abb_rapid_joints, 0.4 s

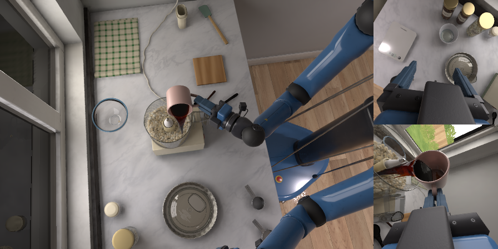R joints -34 20 99 -77 -86 -21, 612 -114 346, 70 -70 -16, -1 -24 97, 10. L joints 22 34 100 0 -109 0, 619 434 294, 39 16 -91, 37 -93 0, 94. Torso joints 780. Camera 700 232 1264, -4 -28 -96, -99 14 0
T_ROB_R: MoveAbsJ [-34.4,20.5,99.5,-76.6,-85.7,-21.2], vmax, fine, tool0;
T_ROB_R: g_MoveTo 10.1;
T_ROB_L: MoveAbsJ [22.1,33.9,100.1,0.1,-109.1,0.0], vmax, fine, tool0;
T_ROB_L: g_MoveTo 94.0;
Set_torso [779.7];

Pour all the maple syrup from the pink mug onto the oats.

T_ROB_R: MoveAbsJ [-35.7,19.8,95.0,-85.3,-82.8,-22.8], vmax, fine, tool0;
T_ROB_R: g_MoveTo 0.0;
T_ROB_L: MoveAbsJ [22.1,33.8,100.2,0.2,-109.1,0.0], vmax, fine, tool0;
